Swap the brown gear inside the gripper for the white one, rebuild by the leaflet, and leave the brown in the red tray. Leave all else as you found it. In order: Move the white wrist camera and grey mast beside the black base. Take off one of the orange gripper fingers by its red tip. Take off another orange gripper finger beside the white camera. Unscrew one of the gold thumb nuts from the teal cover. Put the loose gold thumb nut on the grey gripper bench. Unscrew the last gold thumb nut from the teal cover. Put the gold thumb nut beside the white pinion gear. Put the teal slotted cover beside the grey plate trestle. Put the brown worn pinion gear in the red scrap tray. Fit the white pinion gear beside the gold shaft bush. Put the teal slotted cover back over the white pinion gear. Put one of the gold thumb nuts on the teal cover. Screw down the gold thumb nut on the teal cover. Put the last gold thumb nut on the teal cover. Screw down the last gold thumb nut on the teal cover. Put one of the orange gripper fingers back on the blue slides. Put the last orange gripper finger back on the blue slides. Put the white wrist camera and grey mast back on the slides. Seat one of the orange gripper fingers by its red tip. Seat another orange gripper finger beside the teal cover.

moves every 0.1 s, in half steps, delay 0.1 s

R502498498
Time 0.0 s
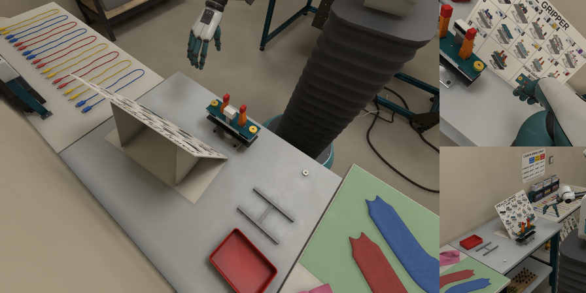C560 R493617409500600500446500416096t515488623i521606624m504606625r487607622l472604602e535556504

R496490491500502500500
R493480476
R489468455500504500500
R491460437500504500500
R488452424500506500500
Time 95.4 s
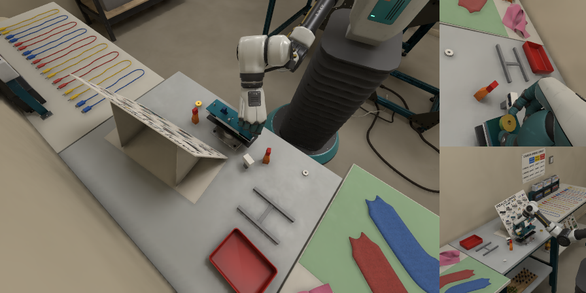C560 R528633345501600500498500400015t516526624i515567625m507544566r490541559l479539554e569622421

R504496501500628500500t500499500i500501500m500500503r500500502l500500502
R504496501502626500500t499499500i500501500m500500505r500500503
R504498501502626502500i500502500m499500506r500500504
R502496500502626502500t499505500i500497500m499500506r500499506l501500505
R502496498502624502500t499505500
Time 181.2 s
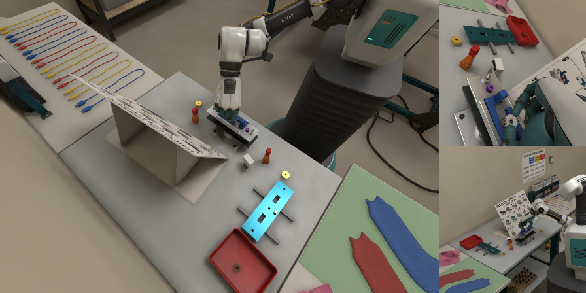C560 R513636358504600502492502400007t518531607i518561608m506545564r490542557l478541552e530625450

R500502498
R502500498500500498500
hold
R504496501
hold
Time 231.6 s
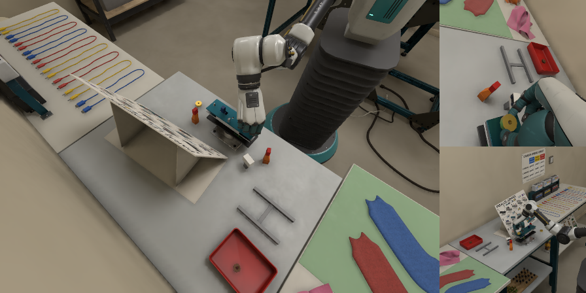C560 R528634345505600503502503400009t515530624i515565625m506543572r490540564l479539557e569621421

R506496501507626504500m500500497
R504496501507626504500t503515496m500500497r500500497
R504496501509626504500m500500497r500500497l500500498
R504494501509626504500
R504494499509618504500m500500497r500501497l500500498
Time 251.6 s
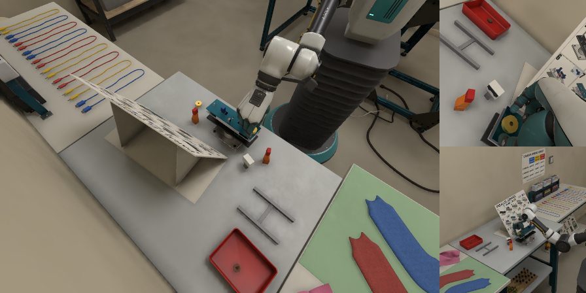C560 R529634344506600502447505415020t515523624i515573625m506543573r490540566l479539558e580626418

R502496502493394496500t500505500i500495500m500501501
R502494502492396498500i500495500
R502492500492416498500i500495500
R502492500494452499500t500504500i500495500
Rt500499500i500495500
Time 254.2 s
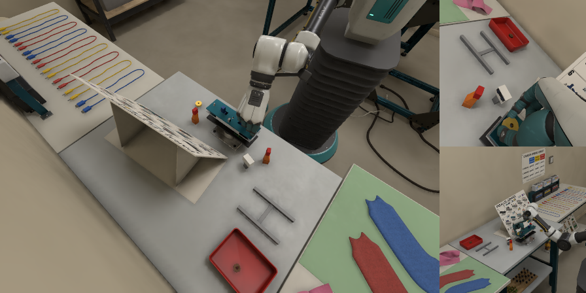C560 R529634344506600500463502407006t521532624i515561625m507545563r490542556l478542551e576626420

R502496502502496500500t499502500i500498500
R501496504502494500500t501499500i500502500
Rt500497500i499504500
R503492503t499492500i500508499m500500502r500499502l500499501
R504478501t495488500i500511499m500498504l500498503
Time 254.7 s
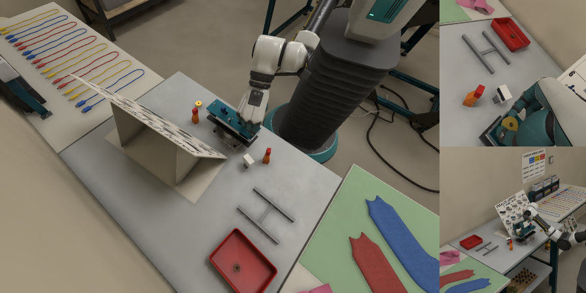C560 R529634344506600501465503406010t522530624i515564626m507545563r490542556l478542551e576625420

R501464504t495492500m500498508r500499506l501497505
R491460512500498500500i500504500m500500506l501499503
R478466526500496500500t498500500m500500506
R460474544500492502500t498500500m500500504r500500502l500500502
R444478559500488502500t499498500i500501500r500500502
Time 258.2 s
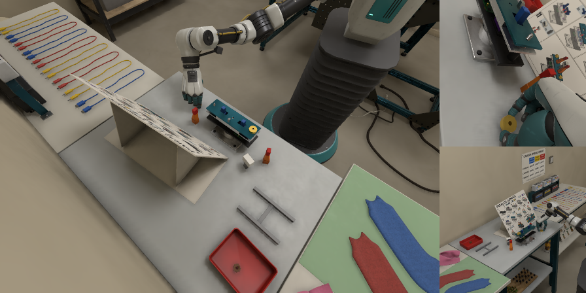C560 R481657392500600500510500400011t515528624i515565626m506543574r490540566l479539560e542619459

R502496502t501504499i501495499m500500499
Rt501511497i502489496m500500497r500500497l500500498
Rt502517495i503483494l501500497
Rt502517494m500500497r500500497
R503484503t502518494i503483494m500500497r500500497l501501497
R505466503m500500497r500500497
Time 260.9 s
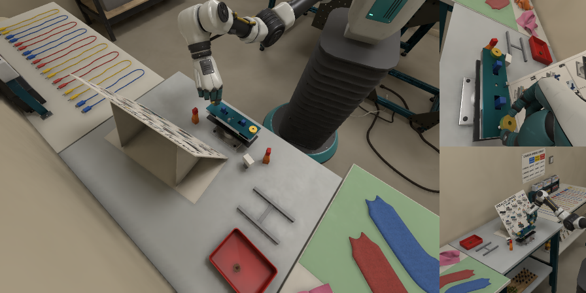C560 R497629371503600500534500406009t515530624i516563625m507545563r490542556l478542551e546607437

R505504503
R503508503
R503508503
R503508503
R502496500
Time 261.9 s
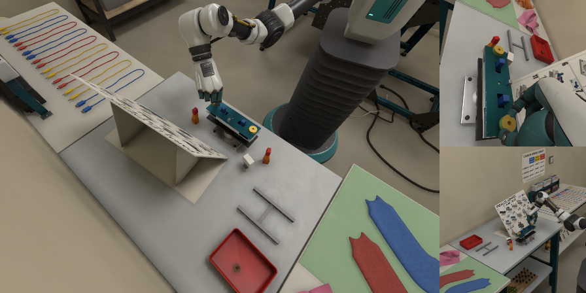C560 R498631371503600500534500406009t517529624i516563625m507545563r490543556l478542551e546608438

R503492503
R503484503
R503480503
hold
R504490501
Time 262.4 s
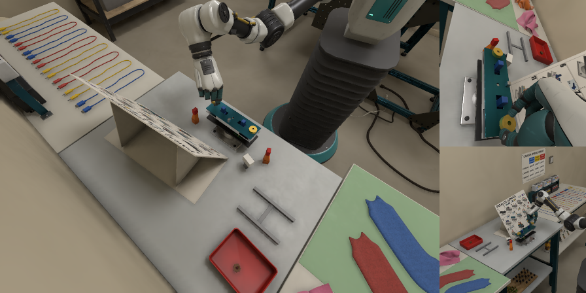C560 R498629372503600500533500406009t516529624i516563625m507545563r490543556l478542551e546608438

R504494501
hold
hold
R504498501
R502504500
R502508500
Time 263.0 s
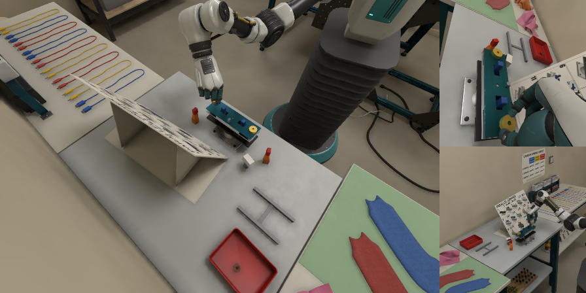C560 R498629372503600500534500406009t516529624i516563625m507545563r490543556l478542551e546608438

R502510502
R503508503
R505508503
R505504503
hold
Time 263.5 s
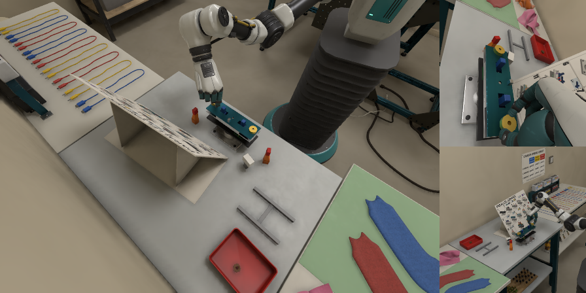C560 R498632372503600500534499406009t516530624i516563625m507545563r490543556l478542551e546609438

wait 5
R503494503
hold
R503494503502522500500
R503494503502558500500
R503494503502588500500i501484495
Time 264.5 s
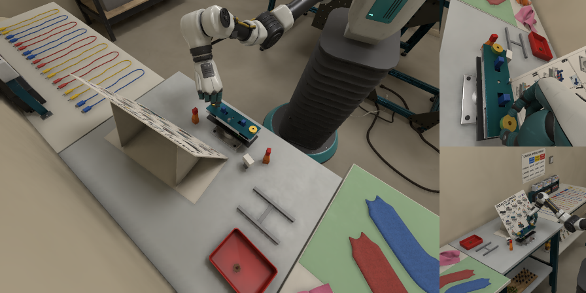C560 R498633372503600501525500403009t515530624i516563625m507545563r490543556l478542551e546610439

R503494503502600500500
R504496501502606500500t503515496i502483495
R502496500504608501500
R502496502504606501500
R502496502504604501500
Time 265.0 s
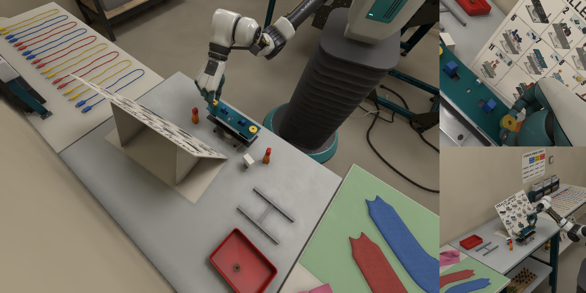C560 R498632372503600500445502417009t516530624i515564626m507545563r490543556l478542551e553625443

R503496503504604501500
R504496501506606501500t500515495
R504496501506606501500
R504494501506606501500
R503494503504584501500t500508498i501492498
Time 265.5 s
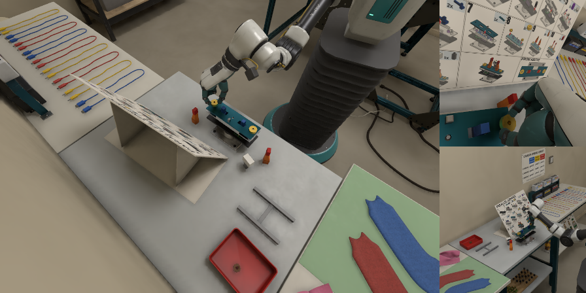C560 R497632372503600500401503488009t517530624i515564626m507545563r490543556l478542551e566625428

R503496503502546500500t501500500i500501500
R502498502t501498500i500502500
R500502500t501496500i500504500
R500502498500474500500t500494500i500506500m500500502r500499502l500499501
R500502498498430500500t499494500m500500504r500498506l501497503
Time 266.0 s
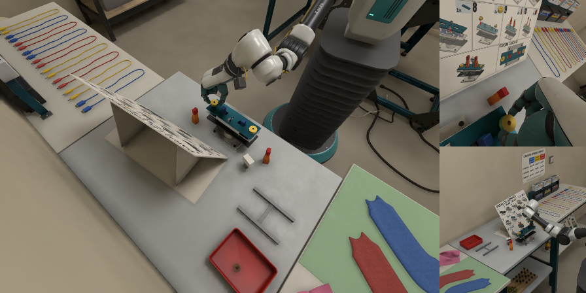C560 R497633372503600500401503517014t517526624i515567626m507545563r490543556l478542551e568620421

R500498500498394500500t498497500i500503500m500500506r500499504l500499504
R502496502496378501500t498500500m500500506r501498504l501498504
R504494501496372501500t499506500i500493500m499499508r500499506l501499506
R504496501496370499500
R504492501496396499500t500506500
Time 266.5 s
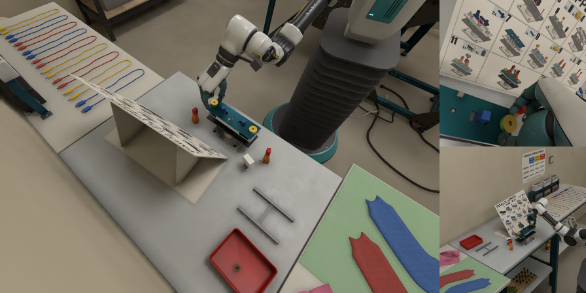C560 R497634371503600501425503434016t515525625i515568626m506544572r490540564l479539558e561627435

R504492501496444499500t500505499i501495499m500500501
R504492499498506500500t499503499i500499499
R504494499500566500500t499503499
R504494499502606500500t499504500
R504496501502624500500t501506499i500495499m500500499
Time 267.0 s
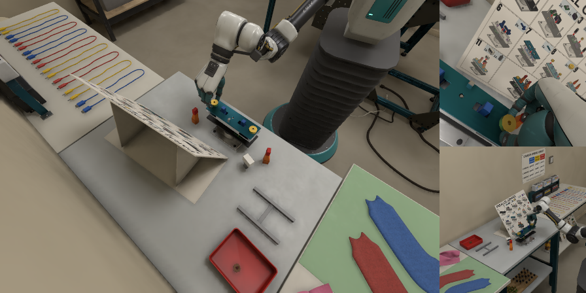C560 R497633372503600501431503428012t514527624i515564625m506544574r490540566l479539559e556626440

R502496500504628501500t502511497i501489497m500500497r500501498l500501498
R502496500504628501500t503516495i502484495r500500497l501500497
R502494500505602503500t501508498i501493498m500500499r500500499l500500499
R502494500503556503500t500500501i500502500m500500502r500500502l500500501
R502494500502494502500t501497500i500504500r500500502l500500502
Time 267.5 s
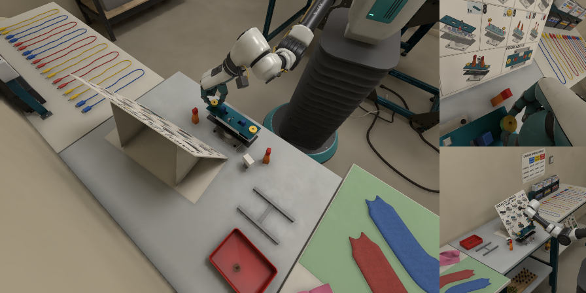C560 R497633371504600500401503513010t513528624i515563625m506544572r490540564l479539558e568621422

R502496500498434500500t501496500i500506500
R502498502496394499500t501496500i500505500
R502496502496378501500
R502494502496374501500t501498500
R504494501496374499500t501500500i499501501
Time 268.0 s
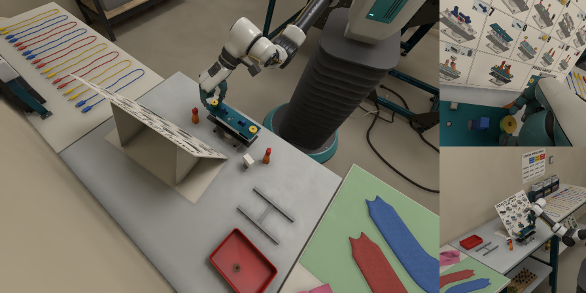C560 R497633371503600501413503450018t513523625i516569625m506544574r490540566l479539559e563627431

R504494501496374499500t501500500
R504494499494378499500
R504494501494384499500t501503500i500498500
R502494500494394499500t501508499i501493499m500500499
R502494500496404499500t501505500i500494500m500500501r500500501
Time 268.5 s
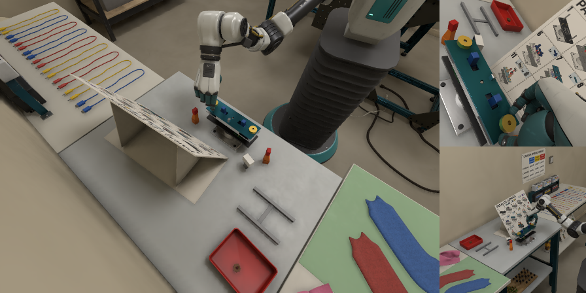C560 R497633371502600502495502400017t514524625i515569626m506544574r490540566l479539559e549620443

R502494500496432499500t500504499i500495499m500500501
Rt501509498i501492498m500500498r500500498l500500498
R504496501500516500500t501513496i502488496r500500497l501500497
R503494503502560500500m500500497
R503494503502590500500t501514496i501488496m500500497r500500497l501501497
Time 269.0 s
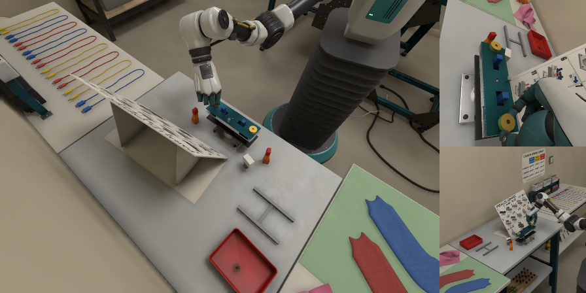C560 R497633371502600501524500403010t515528624i516563625m506544572r490540564l479539557e546609438

R506494501502604500500t502515496m500500497r500500497
R506494499502614500500t503515496i502487496m500500497l500500498
R506494499504620501500m500500497r500500497l500500498
R504496499504624501500t505516496m500500497l500500498
R505496497504626501500
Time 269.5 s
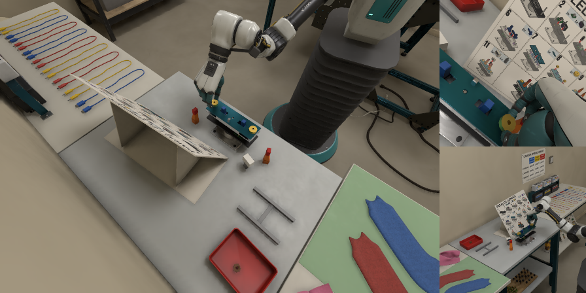C560 R497633372503600501439502421010t513528624i516562625m507544568r490540560l479540554e554625442

R505496497504628501500m500500497r500501498l500501498
R504496499506626501500
R504494499506620501500
R504494499504578501500t506516495m500501498r500501499l500501499
R503494497502536500500
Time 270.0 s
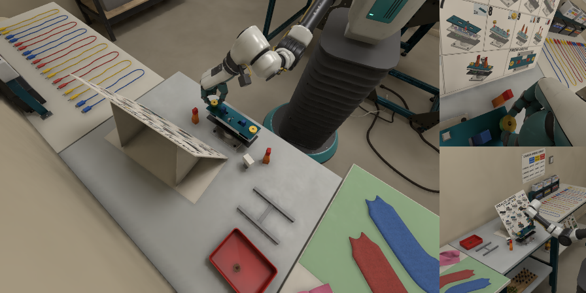C560 R497633372503600500401503510010t513528624i516562625m507544564r490541557l478541552e567623424

R502496498502508500500t506515496i501488496r500501499
hold
hold
Rt506516496r499501499
R502496500500500500500
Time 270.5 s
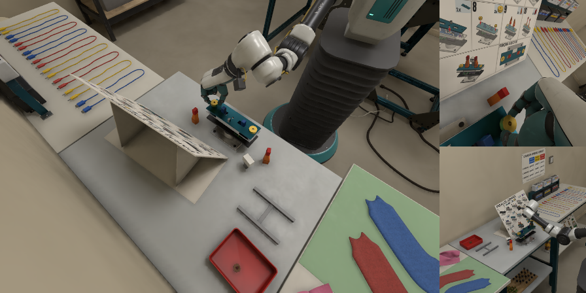C560 R497633372503600500402503518010t514528624i515562625m507545563r490542557l478542551e569620421

hold
hold
hold
R502496498500498498500t503511497i501492498
R503494497500488498500t501503499i500498499
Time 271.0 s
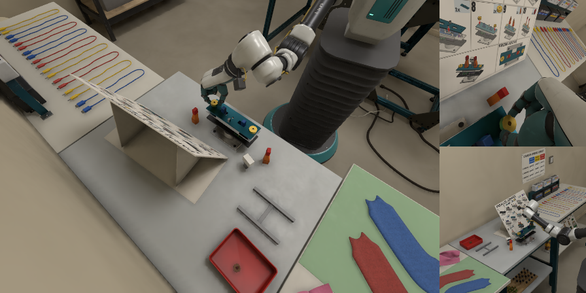C560 R497633372502600500402502518010t515528624i515562625m507545563r489542556l478542551e569620421

R503496497500450498500t500499500i500501500
R502498498498408500500t500497500i500503500
R502498502498380500500t500495500i500504500
R503496505496374499500
R503494505496372499500
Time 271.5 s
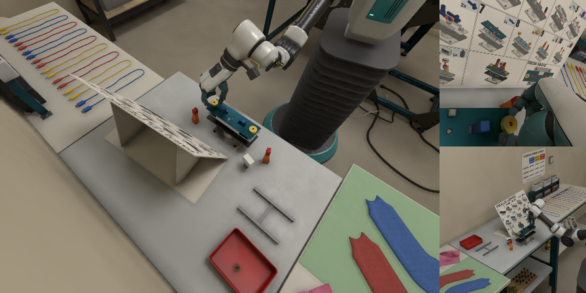C560 R497633371503600501408503460017t515524624i515566625m507545563r489542556l478542551e565626429

R503496503496374499500i500502500m500499505r500500503l500499504
R502496500496376499500i500502500m500499506r500499504l500499503
R502496498494378499500t500505500i500497500m500499511r501498510l501498508
R502494500494388499500
R502494502494400499500t500505500
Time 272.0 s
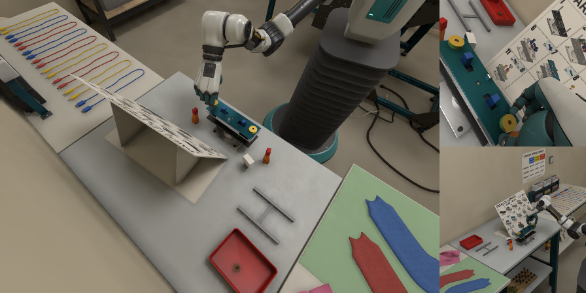C560 R497634371502600501486502401016t515525624i515568625m507543571r490541563l478540557e550621443

R502492502496414499500t500501500i500501500
R504494501498446500500t501506499i501495499m500500499r500500499
R506494499500486500500t501511497i502489497m500500497r500500497l500500497
R506496501500538500500t501514496i502485496
R503496503502574500500t501511497i501489497m500500497r500500497l501500497
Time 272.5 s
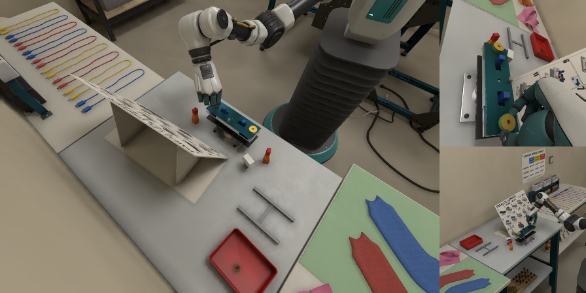C560 R497633371502600501531500405010t515529624i516564625m507544573r491540564l479539558e546609438

R505496503502598500500t502513497i501488497m500500497r499500497l501501498
R506496501502612498500t504513496i501487496m500500497l501501498
R506496499502622500500t505514496i502486496m500500497r500500497l500500498
R506496499504626501500m500500497l500500498
R507494497504626501500m500500497r500501497l500500498
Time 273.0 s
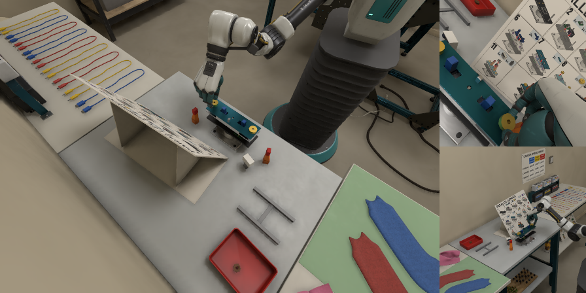C560 R497633372503600501448502415008t513530624i515563625m507544568r490540560l479540554e552624443

R505496497504628501500
R505496497504626501500m500500497r500501497l500501498
R505494495504626501500
R505494495504600501500t503508498i501494498m500500499r500500499
R503494495503558503500t501500500i500501500m500500502r500500501l500499501
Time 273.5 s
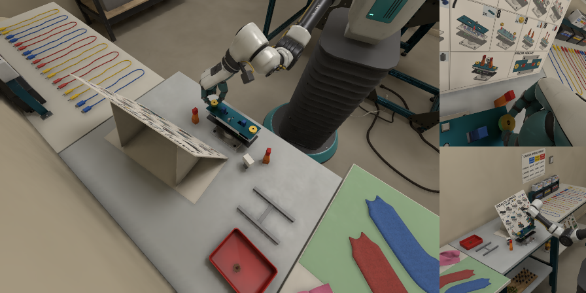C560 R497633372504600500400504502009t512529624i515563625m507544564r490541557l478541552e566624426

R501494496502494502500t501498500i500502500m500500502
R503496497498434500500t502496500i500504500
R502496500498392500500
R502496502496376499500
R502494502496374501500t501498500i500502500m500500503r500500502l501500502
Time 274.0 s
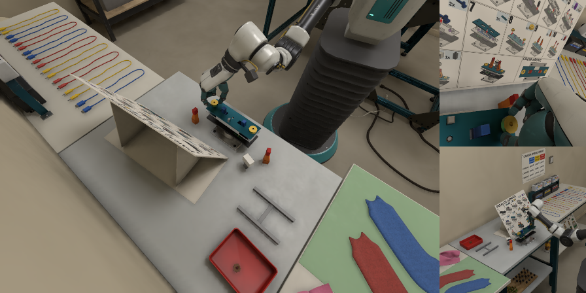C560 R497633371503600501405503470015t512525624i515567625m507544566r490541558l478540553e566625427

R504496501496374499500t502499500m499500505r500500504l501499503
R504496501496374499500
R504494501496376499500i500501501m500499503r499500503l500499502
R502494502494382499500t501504501i500498501m500500504r500499505l500500504
R502494500494394499500i500497501r500499504l500500504
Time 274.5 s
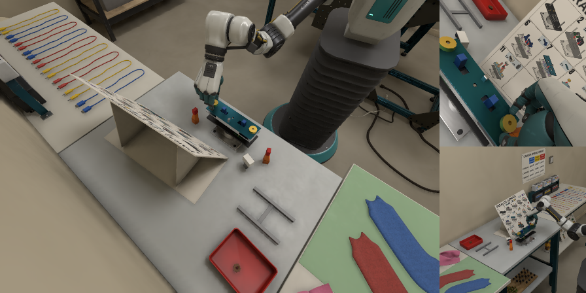C560 R497633371502600502477502403017t514524624i515570625m506543571r490541562l479539556e551623443

R502494500494406499500i500495500
R504494499496430499500i500496499
Rt501508498i501491498m500500499r500500499l500500499
R504494501500514500500t501514496i501487496m500500497r500500497l501500497
R503494503502558500500t501517495i502485495
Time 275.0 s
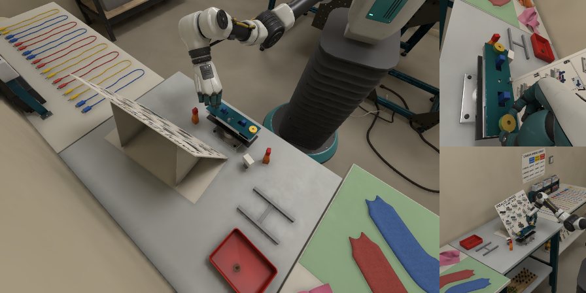C560 R497633371502600501533500406010t515528625i516563625m506543573r490540565l479539559e546608437

R503494503502588500500m500500497r500500497l501501497
R504494501502606500500m500500497r500500497l501500497
R504496501502616500500t503515496m500500497
R502494500504624501500m500500497r500500497l500500498
R502494498504626501500i502487496m500500497r500500497l500500498
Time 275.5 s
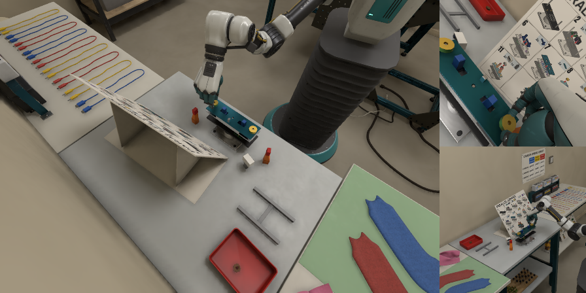C560 R497633371503600500457502410009t514529624i516562625m507544568r491540561l480539554e551623444

R504494499504628501500
R504494499504628501500t503514496i501489497m500500497r499501498l500501498
R504494499506626501500t503512497i501491498m500500497
R503494497506618501500t503509498i501494498m500500498r500501499
R503496497504580501500t501503499i500498499m500500501r501500500l500499501
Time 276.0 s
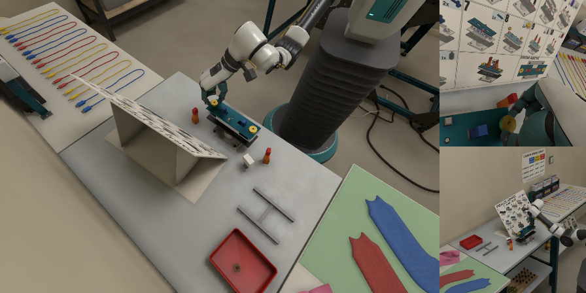C560 R497633372504600500400503492010t513528624i515562625m507544564r490541558l479540552e566625427

R502498498502528500500t501499500i500501500r501499501l500499501
R502500500500462500500t501497500i500503500m500500502r500499501
R502498502500410500500t501496500i500505500
R501498504498380500500t502496500i500506500m500499503r500500502l500500502
R503496503498374500500m500498504r499501505l501500505
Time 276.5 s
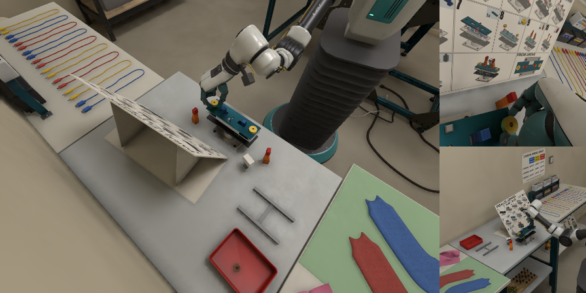C560 R497634371503600500402503480016t513524624i515567625m507544566r491540558l478539553e567624426

R504496501496372499500m500500506
R506494499496374499500t501500500m500501506r500500503l500500503
R504494501496374499500r500500502l500500502
R504494501496378499500t501506500i500497500r500500503l500500502
R504494501494388499500t500506500
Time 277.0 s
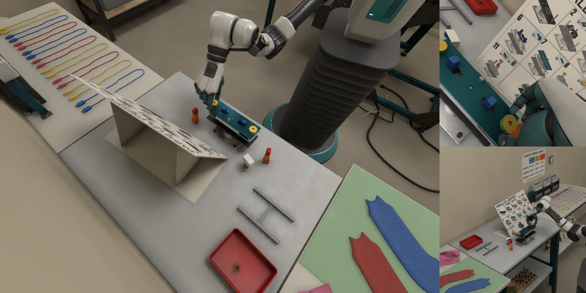C560 R497634371502600502467503406019t515523624i515570625m507543574r490540564l479539558e553624442

R504494501495398497500i500497500
R504496501497414497500t500503500i500496500
R504494501496446499500t500501500i500501500
R504496501498488500500t500505498i500497499r500500499
R502496502500538500500t500511497i501492498m500500497r500500497l500500498
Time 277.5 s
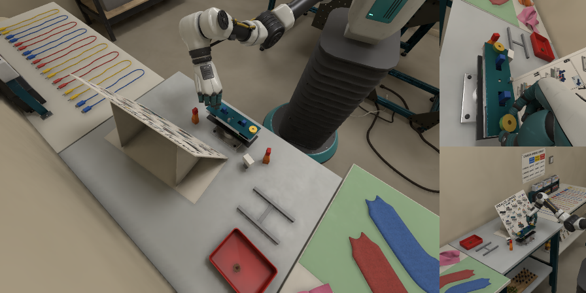C560 R497634371502600501533500406013t516527625i515567625m507543574r490540566l479539559e546609438

R502496500502576500500t501516495i502487496
R504496501502602500500t501515496m500500497r500500497l501500497
R504496499504616501500t502515496i501489497m500500497r500500497
R502496498504622501500m500500497l501501498
R502496498504626501500t504515496m500500497r500500497l500500498
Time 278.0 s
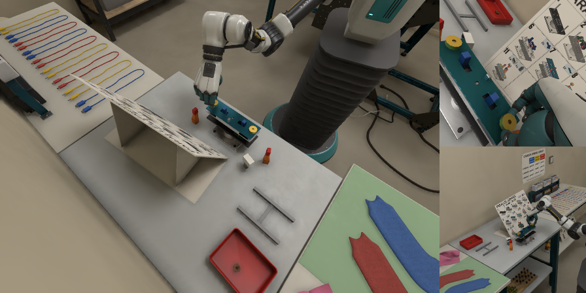C560 R497634372503600501455502411009t514529624i516563624m507544569r490540561l479539556e553624443

R502496498504626501500m500500497l500500498
R502496498504628501500m500500497r500501497l500500498
R504496499504628501500
R504496499506626501500m500500497r500501498l500501498
R505496497506598501500
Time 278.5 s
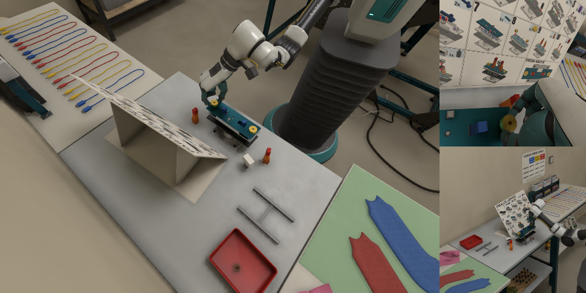C560 R497634372504600499401504484009t513529624i515562624m507544565r490541558l479540553e565626429

R505494497505552503500t506516495m500501498r500501498l500501498
hold
hold
R502496498r499501499l500501499
R502496500500500500500
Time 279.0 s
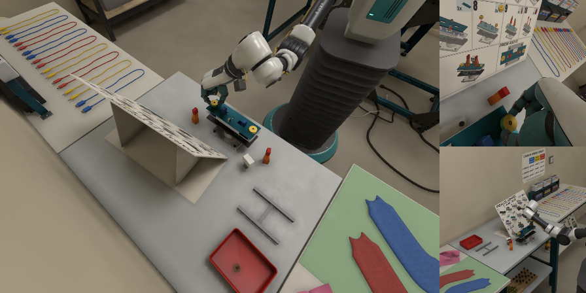C560 R497634372502600500402502518009t514529624i515563624m507545563r490542556l478541551e569620421

hold
hold
hold
R502496498500498498500t504513497i501492498
R502494498500488498500t502506499i501497499
R500496498500450498500t500499500i500501500
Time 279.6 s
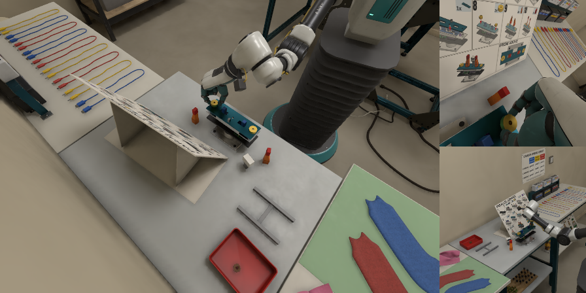C560 R497634372503600500402503518010t514529624i515563625m507545563r490543556l478542551e569621421

R500496498498408500500t500497500i500503500
R502496500496382499500t500496500i500503500
R503494503496374499500
R503494503496374499500i500501500
R504494501496372499500t500499500i500501500m500499503r500499502l500499502
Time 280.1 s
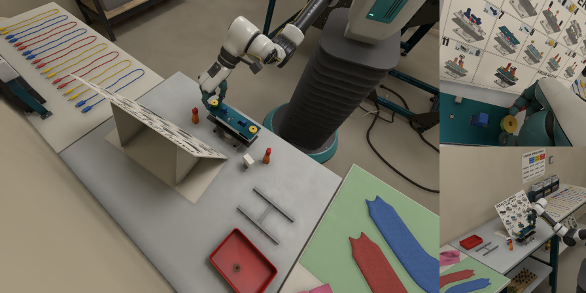C560 R497634371503600501418503442016t515525624i515567625m507545563r490543556l478542551e562627433

R504496501496372499500i500502501m500499506r500499503l500499503
R502494500496374499500t501505500i500498501m499499511r500498510l501497509
R502494500494386499500
R503494503494396499500t500501500i500499500
R503496503494418499500t500505499i500495499m500501501r500500501l500500501
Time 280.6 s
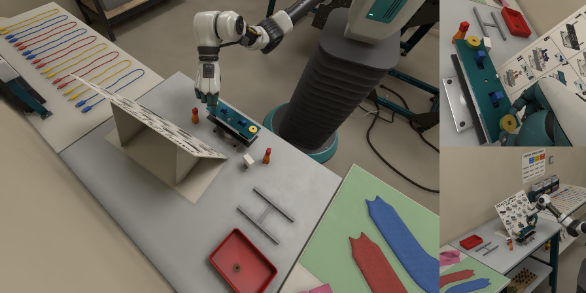C560 R497634371502600501504501400013t516527625i515566626m506543574r490540565l479539559e548618442

R502494500496450499500t500511497i501490497m500500497r500500497l501501498
R502496500500496500500t501517495i502484495
R504494501502544500500t501515496m500500497r500500497l501501497
R503496503502578500500t501515496m500500497r500500497
R503496503502602500500t502514496i502488496m500500497l500500498
